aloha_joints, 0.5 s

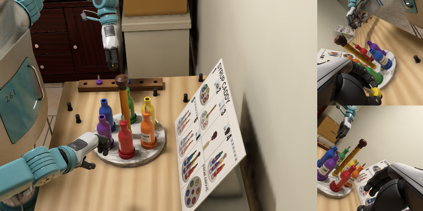R joints 77 71 -84 124 106 -26 -31, 422 -148 193, 16 37 -91, 38 83 41, 30, tips 15 24 124, 24 69 125, 6 69 125. L joints 105 103 -108 133 108 -53 -46, 312 322 168, 5 -2 -100, -41 91 -3, 16, tips 15 -32 124, 24 -62 125, 6 -63 125. Torso joints 325. Base. Camera 789 -874 1026, -20 74 -64, 97 23 -4
[1.835, 1.802, -1.876, 2.315, 1.877, -0.929, -0.797, 0.16, 0.015, -0.032, 0.124, 0.024, -0.062, 0.125, 0.006, -0.063, 0.125, 1.349, 1.246, -1.467, 2.163, 1.851, -0.449, -0.549, 0.31, 0.015, 0.024, 0.124, 0.024, 0.069, 0.125, 0.006, 0.069, 0.125, 0.325, 0.000, 0.000, 0.000]

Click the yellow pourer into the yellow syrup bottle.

[1.833, 1.459, -1.795, 2.195, 1.722, -0.833, -0.355, 0.01, 0.017, -0.048, 0.119, 0.023, -0.053, 0.122, 0.006, -0.056, 0.122, 1.348, 1.246, -1.467, 2.162, 1.853, -0.448, -0.550, 0.31, 0.015, 0.024, 0.124, 0.024, 0.069, 0.125, 0.006, 0.069, 0.125, 0.325, 0.000, 0.000, 0.000]
